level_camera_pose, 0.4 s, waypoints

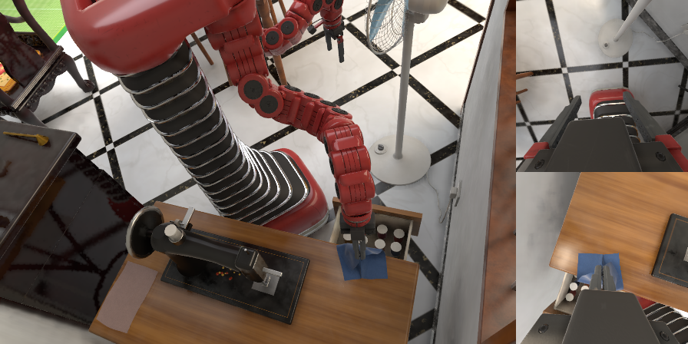R 18 978 354, -3 95 -32, -99 1 12, 2. L 44 1037 1203, 0 100 0, 42 0 -91, 80. Camera 1811, -21 81 54, 97 26 0
R504744339497595468401501512002 L511759551500600500542500409080

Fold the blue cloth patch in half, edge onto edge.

R506741344495589454401500510005
